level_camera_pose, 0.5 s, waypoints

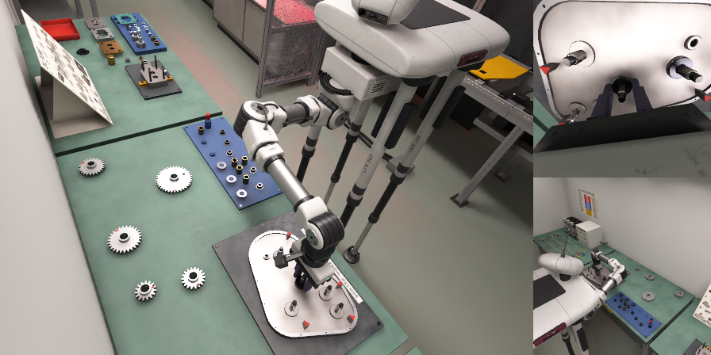R 198 800 410, 0 100 0, -52 0 85, 33. Base. Camera 832, 9 72 69, 99 -13 0
R549700352500600500448500585033 B500500500

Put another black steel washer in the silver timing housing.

R549701352500600500448500585000
